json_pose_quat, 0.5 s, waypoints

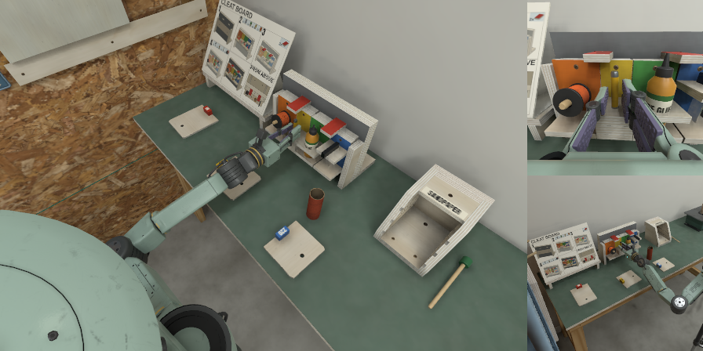R 832 232 151, 99 -14 1, -14 -99 0, 22. Base. Camera 263 -135 784, 46 40 -79, 63 -78 -3
{"arm": {"position": [0.832, 0.232, 0.151], "rotation": [0.050, 0.702, -0.048, 0.709], "gripper": 0.022}, "base": [0.000, 0.000, 0.000]}

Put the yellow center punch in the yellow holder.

{"arm": {"position": [0.774, 0.240, 0.160], "rotation": [0.051, 0.702, -0.049, 0.709], "gripper": 0.062}}
